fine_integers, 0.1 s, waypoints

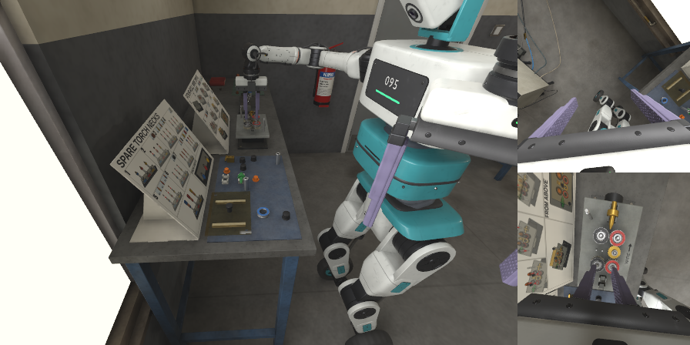R 433 -475 130, 0 -1 -100, -100 8 0, 36. L 306 378 323, 0 0 -100, 76 -65 0, 128. Base. Camera 532 523 542, -11 -80 -59, -99 13 1
43305,-47461,12989,21299,-23059,97,3590,30629,37775,32254,-28534,-13101,-35,12800,0,0,0

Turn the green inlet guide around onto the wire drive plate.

44317,-39788,13035,21353,-23029,-6,3590,30641,37703,32267,-28547,-13080,-41,12800,-1,-1,3
